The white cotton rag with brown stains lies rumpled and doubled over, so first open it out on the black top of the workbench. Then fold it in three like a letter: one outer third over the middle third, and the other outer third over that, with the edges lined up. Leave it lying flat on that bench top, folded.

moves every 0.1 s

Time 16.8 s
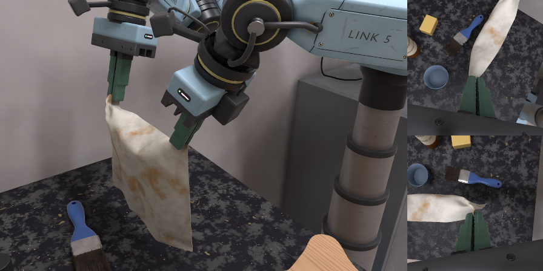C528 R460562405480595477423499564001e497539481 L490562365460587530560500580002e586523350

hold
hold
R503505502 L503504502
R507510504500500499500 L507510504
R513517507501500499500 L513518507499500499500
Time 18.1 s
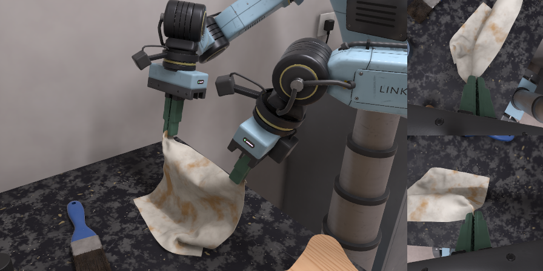C528 R483588420485597482423500564001e502559498 L514588380467591525560500580002e602533342

R525528518502500498500 L525528518498500497500
R524529517502500498500 L524529517498500497500
R523530516502500498500 L522529516
R521530515502500498500 L521530515499500498500
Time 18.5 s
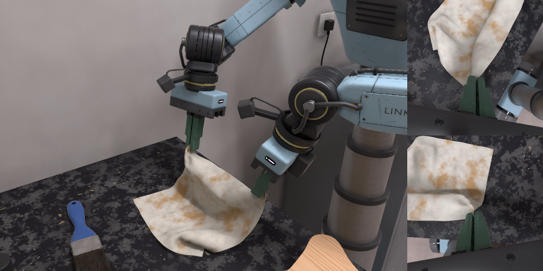C528 R493599426487598484423500564001e507567506 L523599387470593523560500580002e606539341

R520530514502500498500 L520530514498500497500
R517529512502501498500 L517530512498500497500
R515529511502500498500 L515530511498499498500
R513529510502500499500 L514528510498500498500e501511504
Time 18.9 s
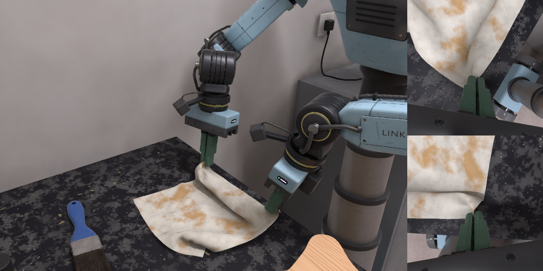C528 R500613432490599488423500564001e511572512 L531612392473594520560500580002e608546343

R512526509502500499500e506506509 L512525509499500498500e500509504
R509519507 L509519506499500498500
R505512504500500500510 L506513503499500499510
R503507503500500500505 L503506501500500500505
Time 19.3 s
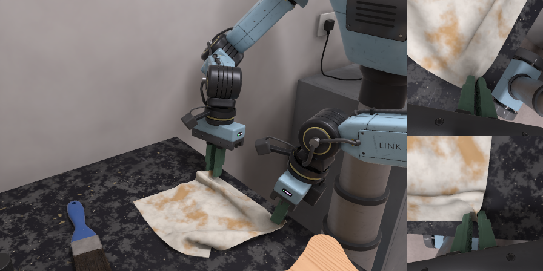C528 R505622435491599489423500564011e514574515 L535622395475595518560500580011e608549344

R500502502 L502502500500500500506
R498499502500500500503 L501500498
R498499502500500500514 L502500497500500500514
R499500502 L502499497
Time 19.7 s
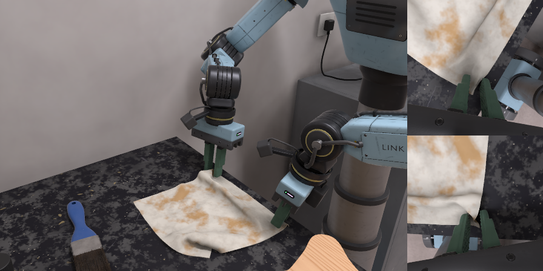C528 R504622436491599489423500564017e514574516 L536622394475595518560500580018e609549344

R499500502500500500505 L502499498500500500505
R498500502 L501500498
R498499502 L501499498
R499493501 L501493498
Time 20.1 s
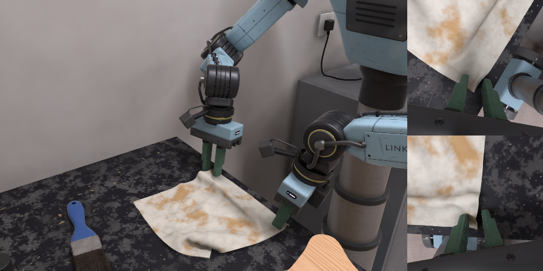C528 R503622437491599489423500564022e514574517 L536621393475595518560500580023e610549343

R500487500 L500487499
R501483500501495500500 L500483501500501500500
R501482501501488500500 L500482502499502499500
R502487501501484499500 L500487502499503499500
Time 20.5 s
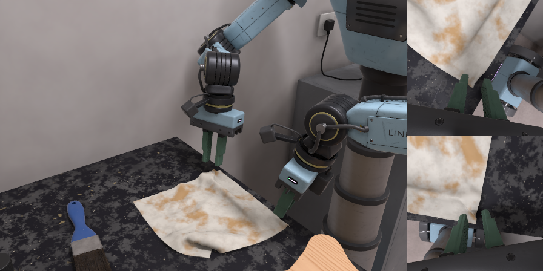C528 R504614437492599489416499554022e511572517 L536614394476595518562501579023e609546342

R502494500501482499500 L501494502499504499500
R503498500502482500500 L501497502499504498500
R503498501502482500500 L501498502499504498500
R503497501501481500500 L501498501499505499500
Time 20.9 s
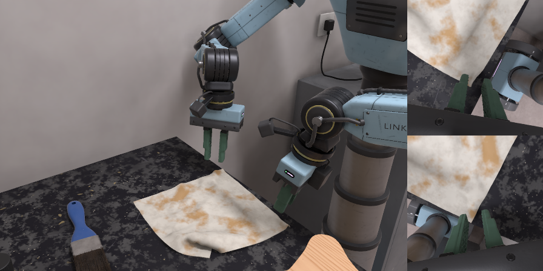C528 R505613437495599490405499532022e509569516 L537612394479596518566500575023e608544342

R502497501501481500500 L501497502499504499500
R502497500501482500500 L501497502499504499500
R502498500501482500500 L501498502499504499500
R503497501502481499500 L501498501499504499500
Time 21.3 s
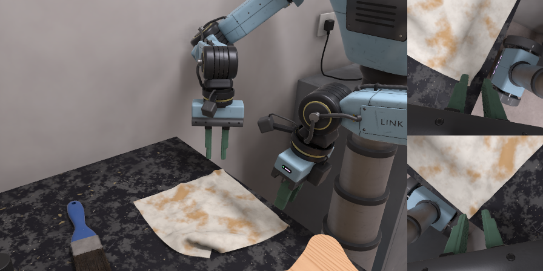C528 R506612437498600491400498500022e506566517 L537611395482597518571501570023e606543342

R503497501502481499500 L501497501499504499500
R502497501501482500500 L501497501499504499500
R502498501501482500500 L501497502499504499500
R503498501502482500500 L501497502499504499500
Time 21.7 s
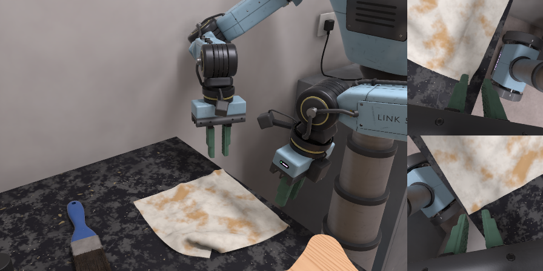C528 R507610438501600493404499471022e504564516 L538610396484597517575501566023e605542342

R502497501502482500500 L501497502499504499500
R502497501501483500500 L501498502499504499500
R502498501501485500500 L500498502499504499500
R501499501501489500500 L500498501
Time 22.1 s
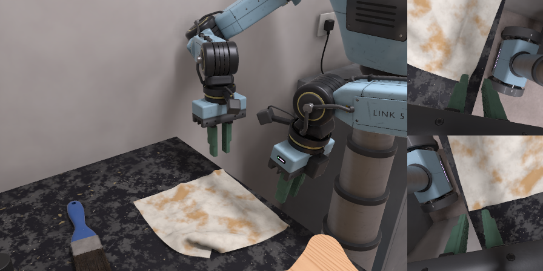C528 R508609438502600496414500449022e503562515 L538609397487598516579501561023e604541343

R501499500500493500500 L500499500500501499500
hold
hold
hold
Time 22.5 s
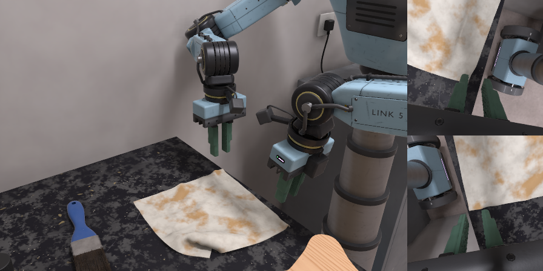C528 R508609438502600496416500445022e503561515 L538609397488598516580500561023e603541343

R495500497500500499500 L496500498500498500500
R489500493 L491500494500495501500
R479500486499500499500 L483500489500491501500e494497502
R471500480498501499500 L475500485501488501500
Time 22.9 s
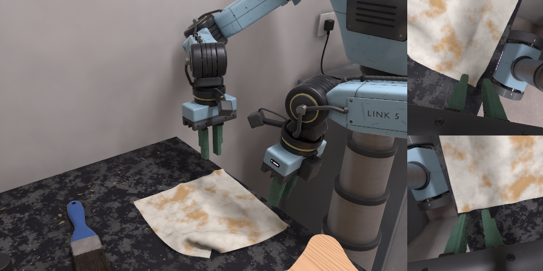C528 R502609434504600495416500445022e502560512 L532609393485598515573501568023e602541343

R465500476497501499500 L469500482501485502500
R461499474497501499500 L466500479501483502500
R461499473498501499500 L466500479501483502500
R460500472497501499500 L465500479501482502500
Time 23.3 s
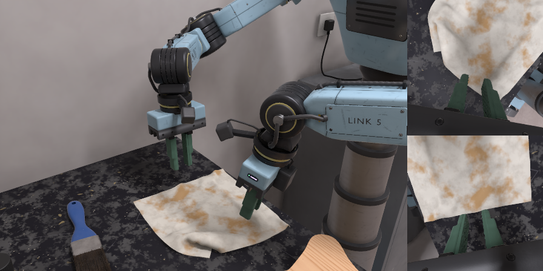C528 R487609424506599492416501446022e500557501 L519609385480597513556500583023e597541347

R460500473497501499500 L465500478501482503500
R460499474497501499500 L466500479501483503500
R463499475497501499500 L469500480500484502500e482498513
R467500478 L472499483500486502500e484497512
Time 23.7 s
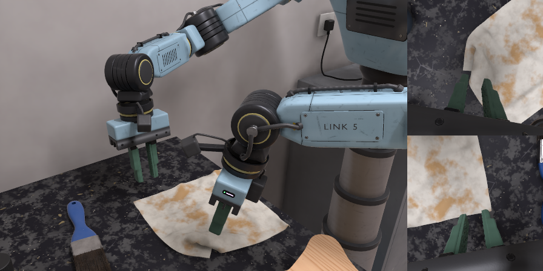C528 R470609413509599487415501448022e501551485 L505609376474596509533500594023e590542352

R476500484498500500500 L479499488500490502500e488499510
R486499490 L489500492500494501500e493500506
R494499496 L495500496
R498500498 L498500500500499500500
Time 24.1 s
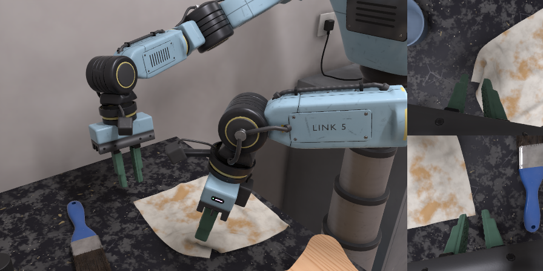C528 R462609408509599485415500447022e503546475 L498609372472596506522500597023e586541355

hold
R500500500
hold
R500501501
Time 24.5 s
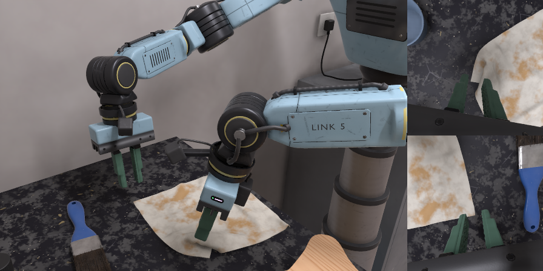C528 R462609408509599485415500448022e503546475 L498609372472596506522500598023e586541356

R501505501500501500500 L500504499
R502509501 L499510497
R504516501500501500500 L497519496
R505522501500501500500 L496524496
